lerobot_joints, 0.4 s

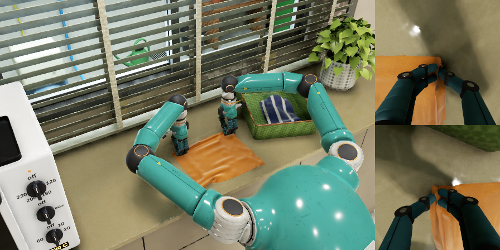R joints 130 54 -92 83 -72 84 56, 575 -113 17, 0 0 -100, -100 1 0, 3, tips 0 -12 146, 12 9 146, -12 7 146. L joints 121 56 -77 86 100 -92 -123, 569 125 17, 0 0 -100, 100 -1 0, 0, tips 0 10 146, 12 -8 146, -12 -8 146. Torso joints 361. Base. Camera -440 664 1055, 68 -39 -62, -51 -86 -1
{"right_j1.pos": 130.4, "right_j2.pos": 53.8, "right_j3.pos": -92.0, "right_j4.pos": 83.2, "right_j5.pos": -71.7, "right_j6.pos": 84.2, "right_j7.pos": 55.9, "right_grip.pos": 2, "right_thumb_x.pos": 0.0, "right_thumb_y.pos": -12.0, "right_thumb_z.pos": 145.9, "right_index_x.pos": 11.5, "right_index_y.pos": 8.9, "right_index_z.pos": 146.2, "right_middle_x.pos": -11.5, "right_middle_y.pos": 7.5, "right_middle_z.pos": 146.5, "left_j1.pos": 120.9, "left_j2.pos": 55.6, "left_j3.pos": -77.2, "left_j4.pos": 86.0, "left_j5.pos": 100.0, "left_j6.pos": -92.0, "left_j7.pos": -123.1, "left_grip.pos": 0, "left_thumb_x.pos": 0.0, "left_thumb_y.pos": 9.6, "left_thumb_z.pos": 145.5, "left_index_x.pos": 11.5, "left_index_y.pos": -7.8, "left_index_z.pos": 146.3, "left_middle_x.pos": -11.5, "left_middle_y.pos": -7.6, "left_middle_z.pos": 146.4, "t1.pos": 361.2, "forward.pos": 0.0, "left.pos": 0.0, "turn_left.pos": 0.0}

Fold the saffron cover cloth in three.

{"right_j1.pos": 130.0, "right_j2.pos": 53.6, "right_j3.pos": -92.2, "right_j4.pos": 83.0, "right_j5.pos": -71.6, "right_j6.pos": 84.3, "right_j7.pos": 55.7, "right_grip.pos": 0, "right_thumb_x.pos": 0.0, "right_thumb_y.pos": -4.1, "right_thumb_z.pos": 145.9, "right_index_x.pos": 11.5, "right_index_y.pos": 3.0, "right_index_z.pos": 146.3, "right_middle_x.pos": -11.5, "right_middle_y.pos": 0.4, "right_middle_z.pos": 146.7, "left_j1.pos": 120.5, "left_j2.pos": 55.6, "left_j3.pos": -77.4, "left_j4.pos": 85.9, "left_j5.pos": 100.0, "left_j6.pos": -91.8, "left_j7.pos": -123.2, "left_grip.pos": 0, "left_thumb_x.pos": 0.0, "left_thumb_y.pos": 1.9, "left_thumb_z.pos": 145.2, "left_index_x.pos": 11.5, "left_index_y.pos": -2.1, "left_index_z.pos": 146.5, "left_middle_x.pos": -11.5, "left_middle_y.pos": -0.1, "left_middle_z.pos": 146.9, "t1.pos": 360.9, "forward.pos": 0.0, "left.pos": -0.1, "turn_left.pos": 0.0}
